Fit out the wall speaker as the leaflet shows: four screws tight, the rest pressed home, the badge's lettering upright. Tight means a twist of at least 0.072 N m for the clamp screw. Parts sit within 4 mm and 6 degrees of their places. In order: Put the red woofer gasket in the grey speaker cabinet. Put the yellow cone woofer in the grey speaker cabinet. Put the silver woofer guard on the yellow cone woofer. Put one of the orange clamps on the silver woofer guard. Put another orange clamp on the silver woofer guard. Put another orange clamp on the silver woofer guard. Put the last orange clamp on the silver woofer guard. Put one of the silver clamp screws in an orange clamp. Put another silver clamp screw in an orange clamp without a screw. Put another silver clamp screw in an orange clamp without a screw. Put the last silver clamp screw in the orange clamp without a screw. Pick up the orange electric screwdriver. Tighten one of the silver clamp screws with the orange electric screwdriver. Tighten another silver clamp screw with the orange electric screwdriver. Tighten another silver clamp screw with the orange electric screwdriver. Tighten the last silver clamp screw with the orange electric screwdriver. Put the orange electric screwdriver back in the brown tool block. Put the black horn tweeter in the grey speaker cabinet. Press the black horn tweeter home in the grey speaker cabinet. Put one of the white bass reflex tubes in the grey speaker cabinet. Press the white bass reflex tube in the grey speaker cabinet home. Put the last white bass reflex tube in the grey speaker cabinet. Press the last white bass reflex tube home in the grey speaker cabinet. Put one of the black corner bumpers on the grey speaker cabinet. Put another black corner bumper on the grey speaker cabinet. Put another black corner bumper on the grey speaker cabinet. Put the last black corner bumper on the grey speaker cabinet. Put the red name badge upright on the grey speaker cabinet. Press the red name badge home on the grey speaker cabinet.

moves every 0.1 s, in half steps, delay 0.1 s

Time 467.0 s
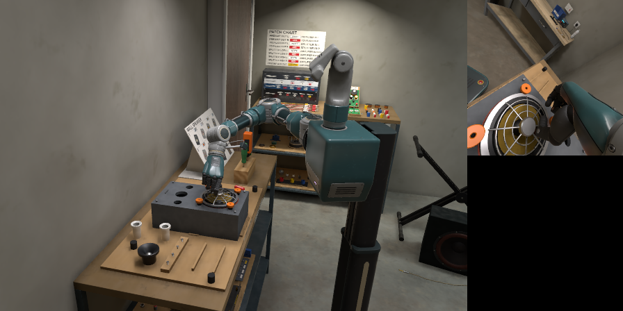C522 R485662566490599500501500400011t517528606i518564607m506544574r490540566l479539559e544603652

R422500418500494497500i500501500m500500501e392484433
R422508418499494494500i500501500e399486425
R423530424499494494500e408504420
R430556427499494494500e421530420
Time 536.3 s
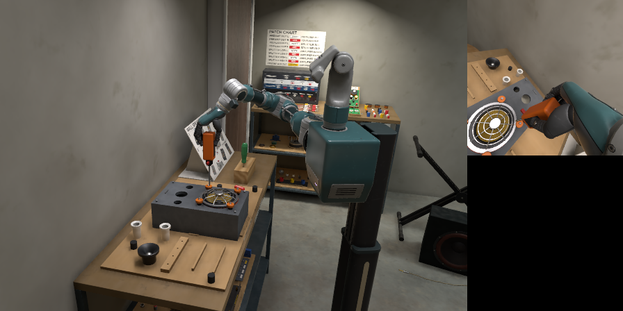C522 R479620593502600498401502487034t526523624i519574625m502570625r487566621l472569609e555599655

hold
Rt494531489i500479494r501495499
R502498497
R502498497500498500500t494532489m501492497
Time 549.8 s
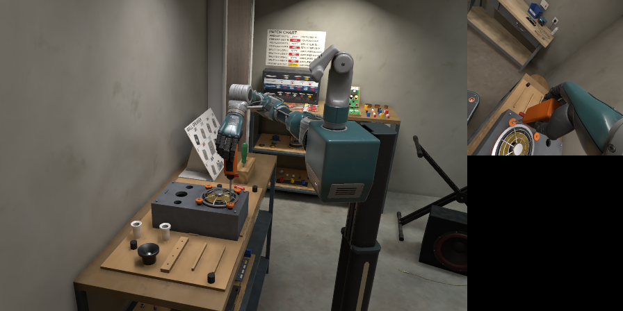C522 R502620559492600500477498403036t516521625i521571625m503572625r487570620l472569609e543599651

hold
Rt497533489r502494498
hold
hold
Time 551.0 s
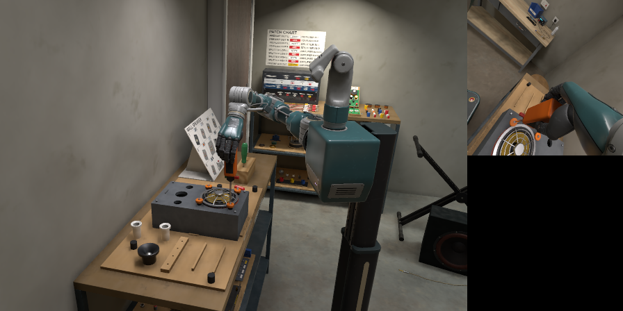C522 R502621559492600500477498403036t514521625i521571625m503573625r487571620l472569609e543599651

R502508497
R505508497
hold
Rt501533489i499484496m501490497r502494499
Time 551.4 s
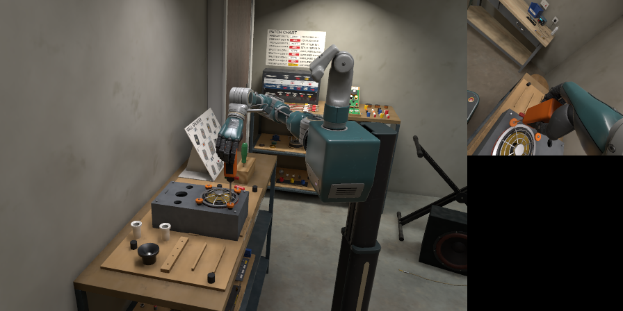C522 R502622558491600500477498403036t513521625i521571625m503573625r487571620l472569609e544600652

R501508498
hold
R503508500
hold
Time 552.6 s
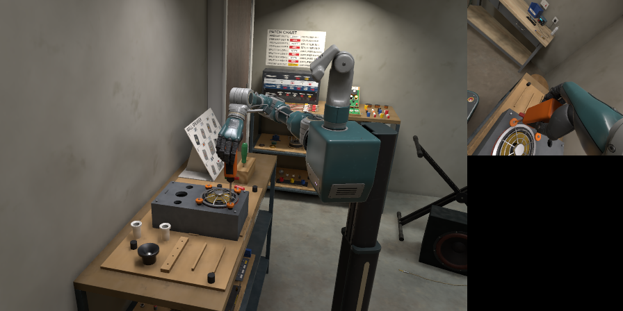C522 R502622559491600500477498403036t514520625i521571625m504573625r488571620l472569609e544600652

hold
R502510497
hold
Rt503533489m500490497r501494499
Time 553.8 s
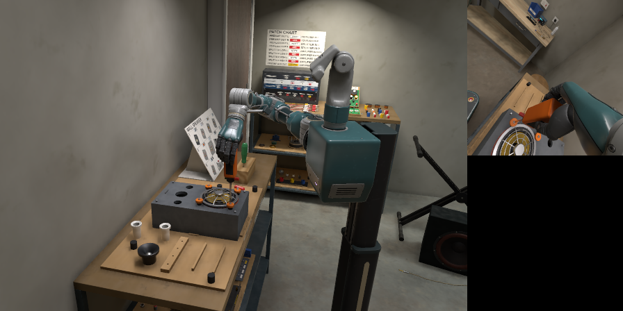C522 R502623559491600500477498403036t515521624i521571625m504573625r488571620l472569609e544600652

hold
hold
hold
hold
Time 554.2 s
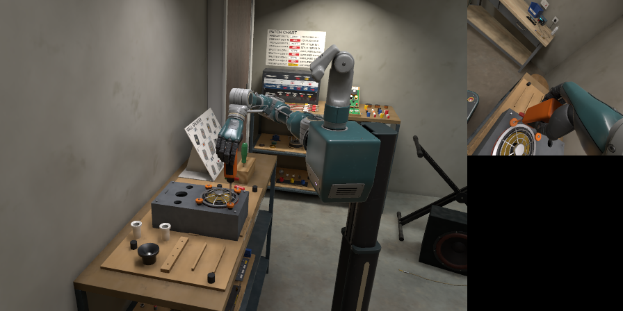C522 R502623559491600500477498403036t515521624i521571625m504573625r488571620l472569609e544600652

hold
hold
R504510498
hold
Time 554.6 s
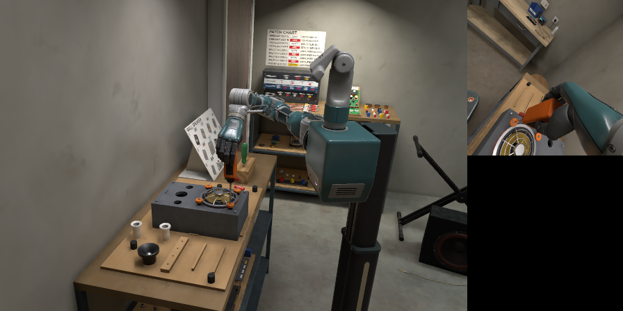C522 R502623559491600500477498403036t515521624i521571625m504572625r488571620l472569609e544600652

hold
hold
hold
hold
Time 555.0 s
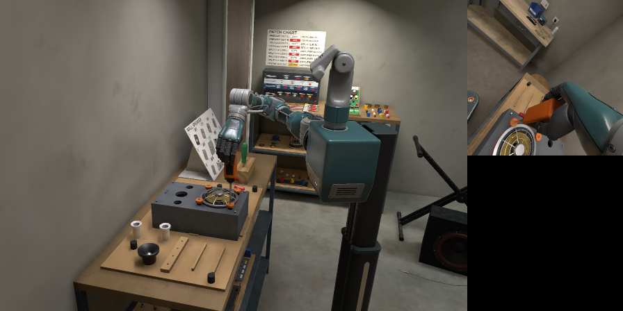C522 R502623559491600500477498403036t514521624i521571625m504573625r488571620l472569609e544600652

Rt505533490
hold
Rt510535489i499486496
Rt513536489i499488497m499490497
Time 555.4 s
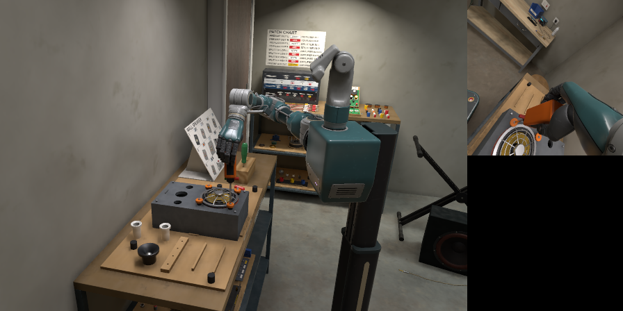C522 R503623559491600499478497403036t509519624i521568624m504572625r488573620l472569609e544600652

hold
Rt519537489i499491498r500493498
hold
Rt521537489
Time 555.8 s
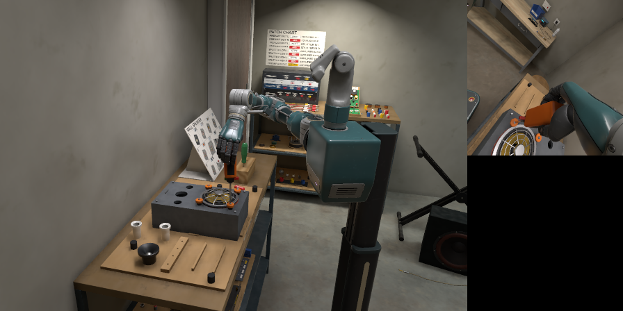C522 R503623559491600499479497402036t505518624i521567624m504572625r488574621l472569609e544600652

hold
R501502498t522537488r500493499
R501494498
R501492498500498500500t523538487i499490497e507492501
R503492500500486500500
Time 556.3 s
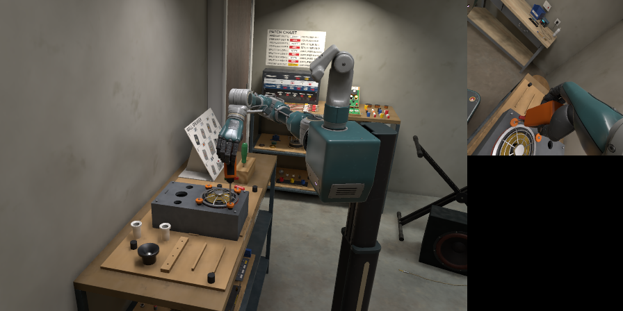C522 R503623559492600500480498402037t507519624i521568624m504573625r488574620l472569609e544600652

R503492500500478500500
R503492500500472500500
R504492498502470501500t518537487i499486496
R507492498502470501500
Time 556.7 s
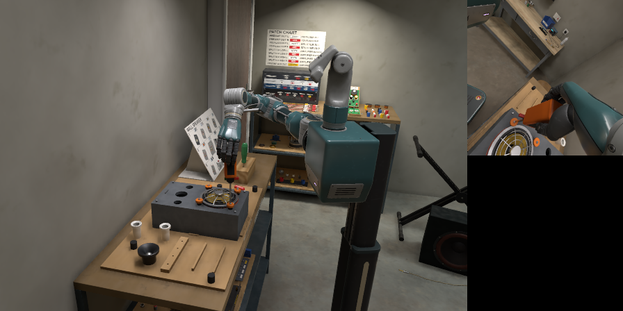C522 R502623559492600498496498400037t514520624i521570625m504573625r488572620l472569609e542600651

R507492498500470500500t513534488i499483496r500494499
R506492499500470500500
R503492500500472500500t506532488
R502492497500474500500t503532489i499480495r500496499
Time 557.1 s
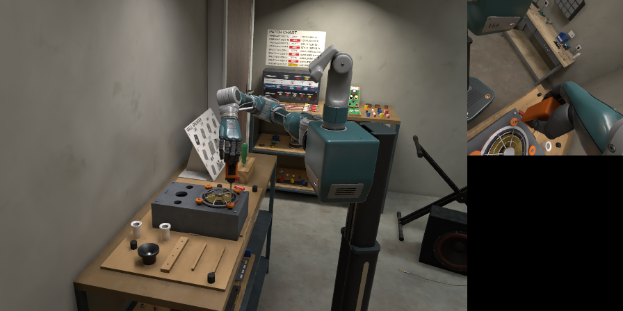C522 R502623559493600497520498402035t524522625i521573625m503572625r487568620l472569609e538601649

R504488498500478500500t500531489
R504486498500480500500t497530490r501497499
R503486500500486500500
R501490498500494500500t494530490i500479494r501497499
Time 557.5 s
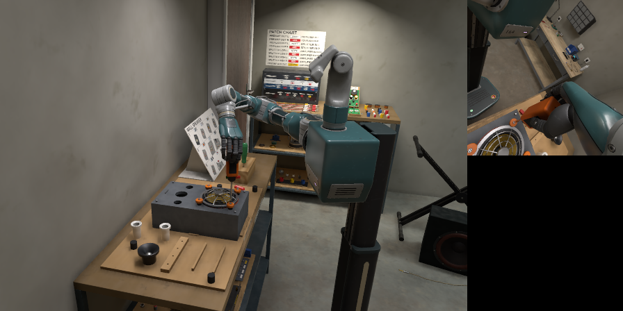C522 R503621559493600495536498407034t527523624i520573625m503570625r487566619l472569609e534601647

R501492498t493530490
Rt492530490
hold
Rt492531490
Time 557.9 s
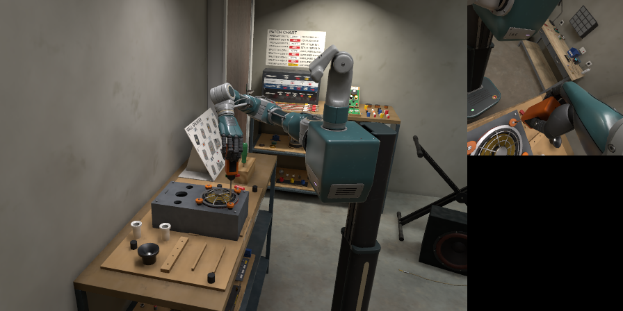C522 R502620559493600495538498408034t525522624i519573625m503571625r487566620l472569609e533601646

hold
R502496497t492531490i501480495r501496499
R504486498500506500500
R503474500500512500500t494532489i500482495r501496499
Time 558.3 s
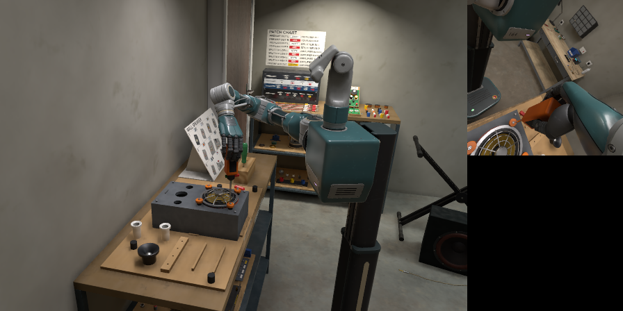C522 R502620559493600495538498408035t520521625i520572625m503571625r487568620l472569609e533601646

R505456507500524500500e521482512
R507448513500534500500e532480518
R512452527503542500500e547482524
R515466542501544498500
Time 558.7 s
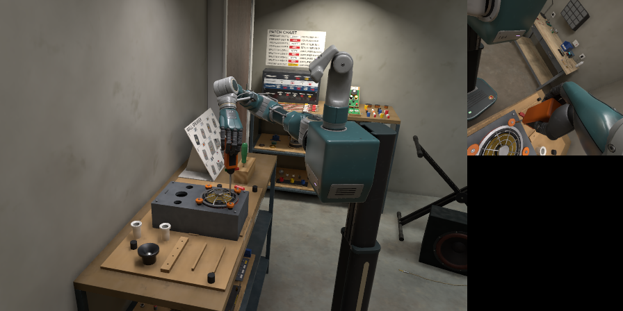C522 R503613561493600496524497403036t516520625i520571625m503572625r487570620l472569609e536598648

R516488561501546498500
R520506575500548500500
R521520583500546500500
R522526581501544498500
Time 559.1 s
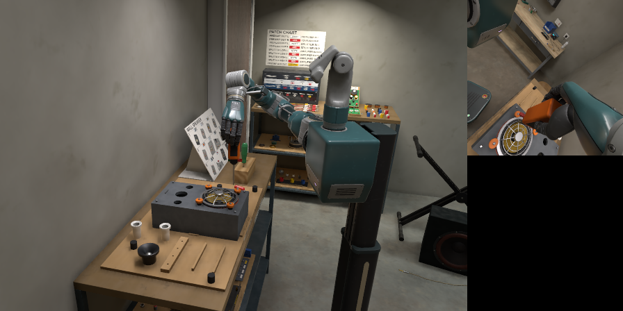C522 R505610573493600499492498400036t516520625i520571625m503572625r487570620l472569609e552598654

R516528566501538498500
R511528544501530498500t497533489
R505524522502520501500
R502518507502512501500
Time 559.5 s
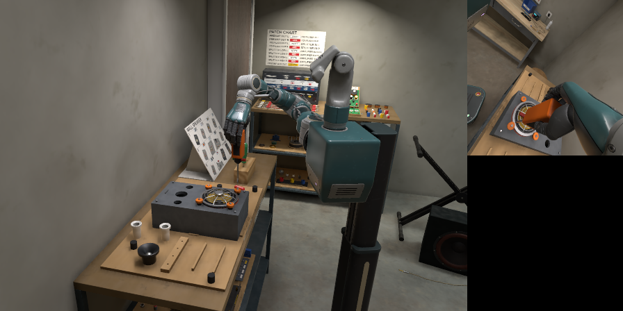C522 R509617587494600500464498407036t515520625i520571625m503572625r487570620l472569609e576600658

R503508500500506500500
hold
R501498498
hold
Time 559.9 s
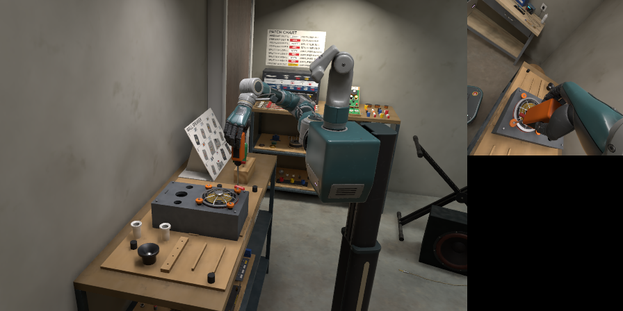C522 R509619588494600501461498408036t514520625i520571625m503572625r487570620l472569609e578600658

hold
R502496497
hold
R502502497
R504510495
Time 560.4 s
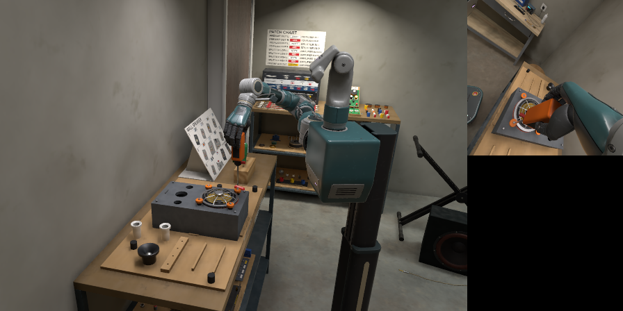C522 R509619588494600501461498408036t514520625i520571625m503572625r487570620l472569609e578600658

R504512495
R502510497
R502504497
hold
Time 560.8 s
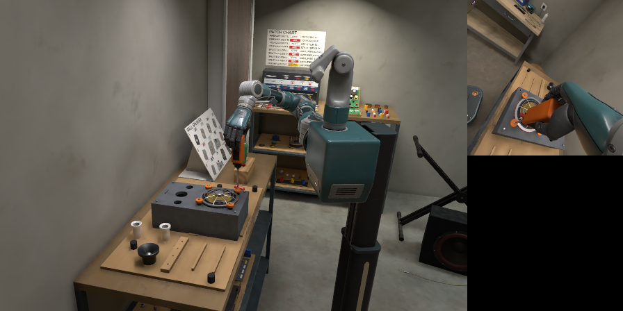C522 R509621588494600501461498408036t514520625i520571625m503572625r487570620l472569609e579600658

hold
hold
R502502497
R502504497
R502506497
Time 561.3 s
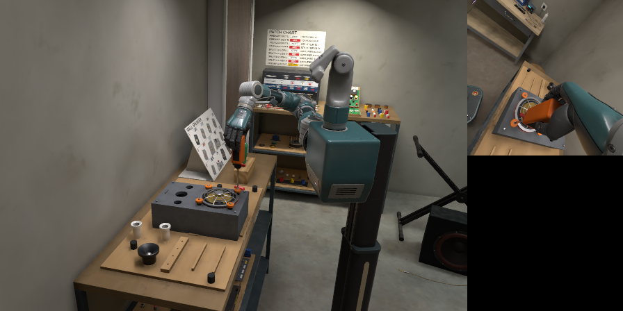C522 R509622588494600501461498408036t514520625i520571625m503572625r487570620l472569609e579599658

R502508497
hold
R501508498t500534489i500484496m501491498
hold
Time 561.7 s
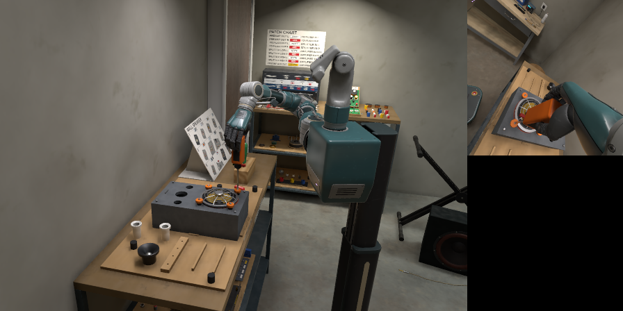C522 R509622587493600501461498408036t513520625i520570625m503572625r487571620l472569609e580599658

hold
hold
hold
R501508498t502534489r501494498
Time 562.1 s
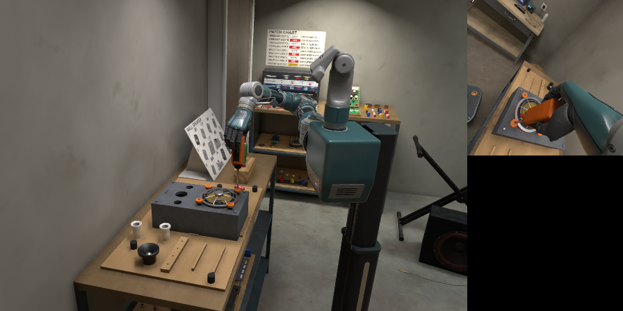C522 R509622588493600501461498408036t513520625i520571625m504572625r487571620l472569609e580599658

hold
hold
hold
hold
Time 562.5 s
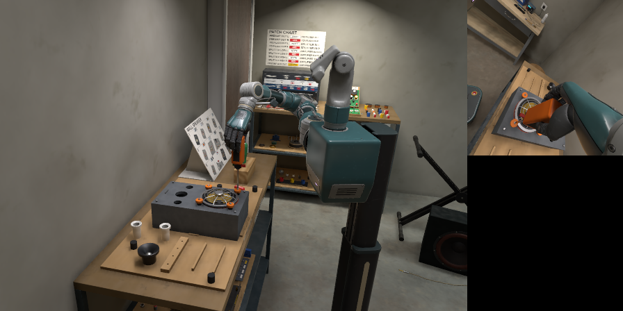C522 R509622588493600501461498408036t513520624i520571625m504572625r487571620l472569609e580599658

R501508496
hold
hold
Rt503534489r501494499
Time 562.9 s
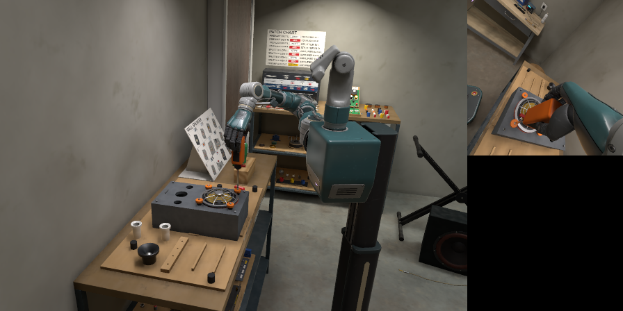C522 R509622587493600501461498408036t513520624i520571625m504572625r487571620l472569609e580599658

hold
R501508498
hold
hold
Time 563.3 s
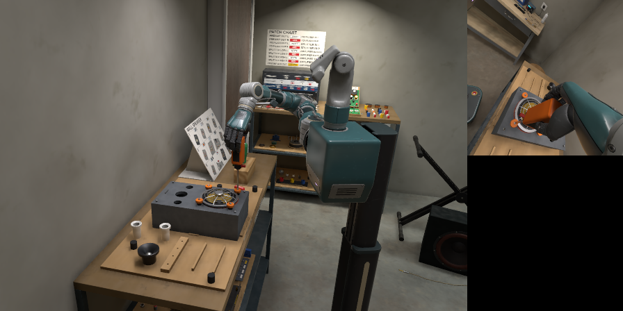C522 R509623587493600501461498408036t514520625i520571625m504572625r487571620l472569609e580599658

hold
R501508498
R501510498
hold
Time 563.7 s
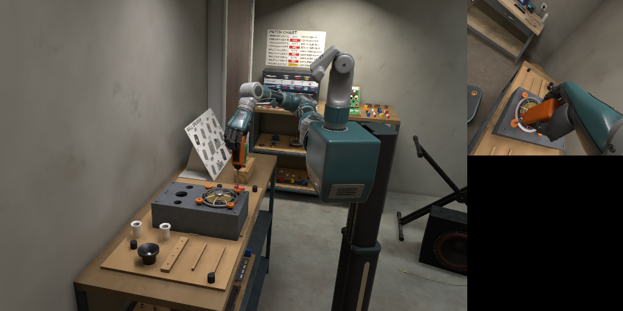C522 R509623587493600501461498408036t514520625i520571625m504572625r487571620l472569609e580599658

hold
hold
Rt504534489
hold
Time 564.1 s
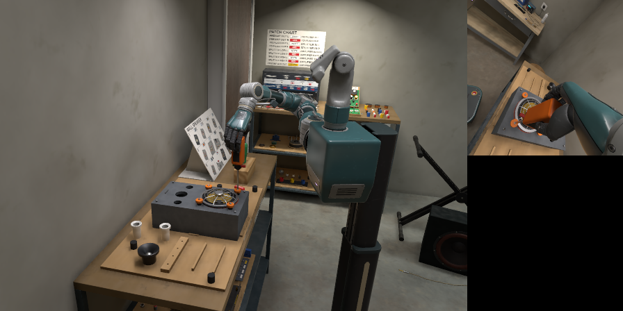C522 R509623587493600501461498408036t514520624i520571625m504572625r487571620l472569609e580599658

hold
R502510497
hold
R501510498
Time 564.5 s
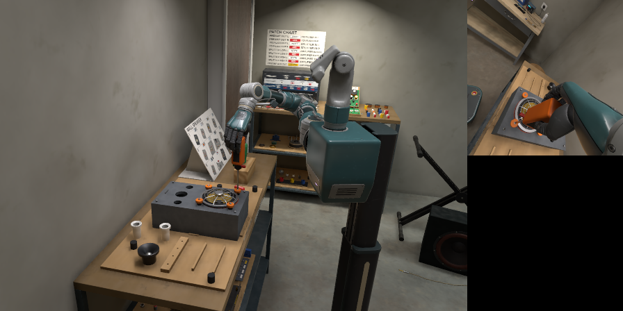C522 R509623587493600501461498408036t515521625i520571625m504572625r487571620l472569609e580599658

hold
hold
R500510497
hold
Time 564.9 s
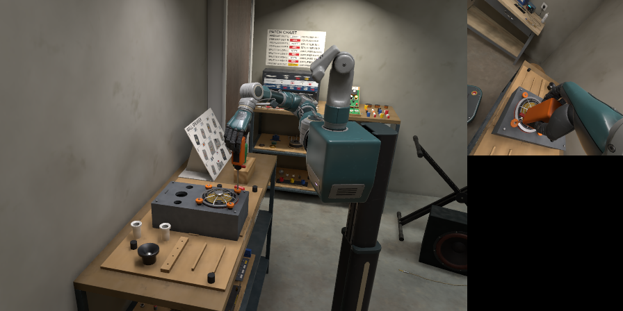C522 R509623587493600501461498408036t515521625i520571625m504572625r487571620l472569609e580599658

hold
hold
hold
hold
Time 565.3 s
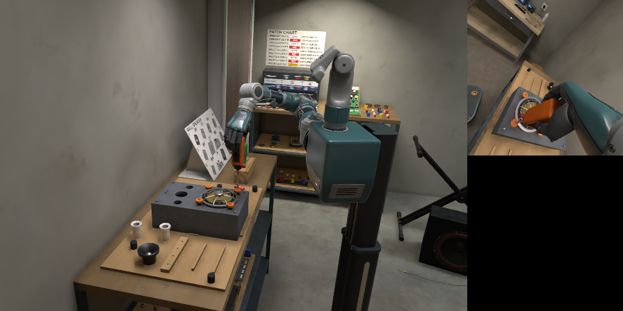C522 R509623587493600501461498408036t512520624i521570625m504573625r487572620l472569609e580599658

hold
Rt512535489i499488497m500490497r501493499
Rt518537489i499491498
Rt523537489
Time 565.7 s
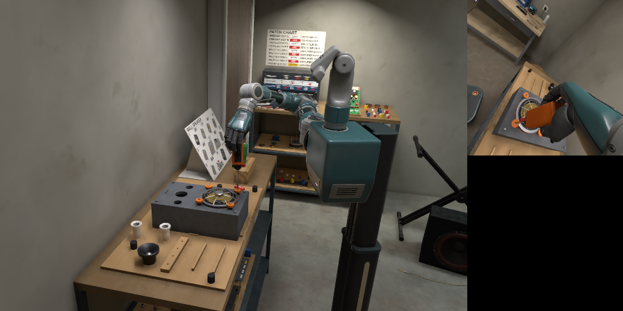C522 R510623587493600500462497407036t501519623i521566624m506573625r487573621l472569609e580599658

hold
Rt525537488
hold
Rt526538487m498489497r500493498
R501502498
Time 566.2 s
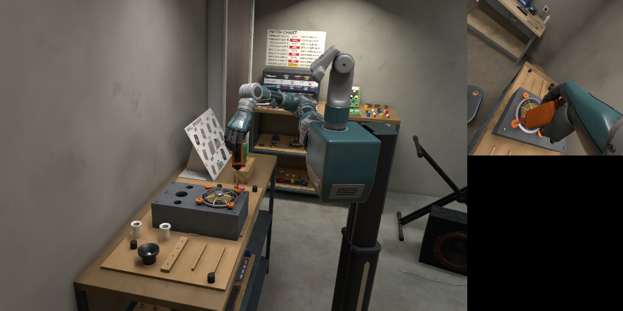C522 R509623587493600500463498407036t503519623i521566624m506574625r488573621l472569609e580599658

R501494498
R501490498501498498500t526537487i498489497m498487497
R503490500502484501500
R504490498502474501500
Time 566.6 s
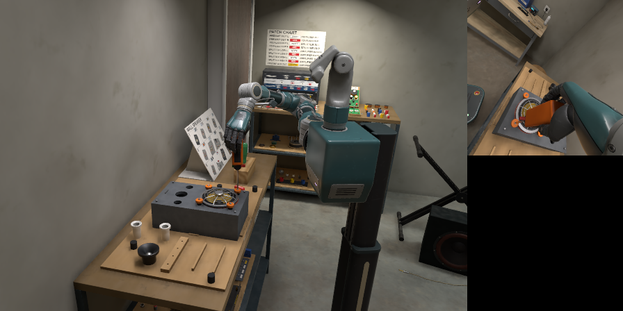C522 R509623588494600500465498406037t506520624i521568625m505574625r487571620l472569609e579600658

R504490498502468501500
R505490497502466501500
R505490497502466501500t517536487i499485495r501496499
R505490497500466500500
